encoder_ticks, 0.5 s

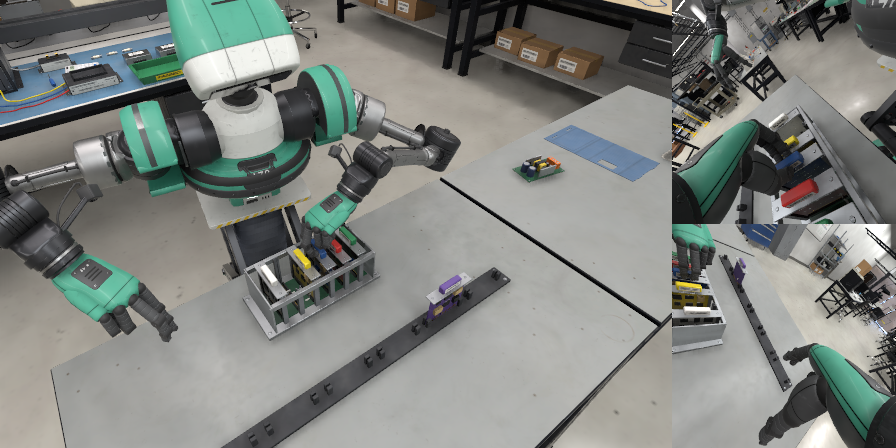R joints 72 90 -41 118 109 -72 -14, 429 -301 226, 1 0 -100, 72 70 1, 96, tips 15 -12 123, 24 105 124, 6 106 125, -9 40 66, -21 39 60. L joints 49 57 -37 141 88 -70 -11, 323 51 131, 3 -14 -99, -16 98 -15, 8, tips 14 -36 124, 22 -58 125, 3 -58 125, -10 -43 56, -22 -42 51. Torso joints 222. Camera 911 -172 773, -67 31 -68, 43 90 -2
2863,3071,1577,3391,3293,1224,1885,96,15,-12,123,24,105,124,6,106,125,-9,40,66,-21,39,60,2601,2693,1631,3648,3051,1257,1919,8,14,-36,124,22,-58,125,3,-58,125,-10,-43,56,-22,-42,51,222

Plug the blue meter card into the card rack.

2864,3069,1577,3388,3291,1223,1886,96,15,-12,123,24,105,125,6,107,125,-9,40,66,-21,39,59,2585,2697,1623,3647,3037,1268,1911,0,19,-69,108,20,-39,117,5,-40,115,-10,-43,56,-21,-42,51,221
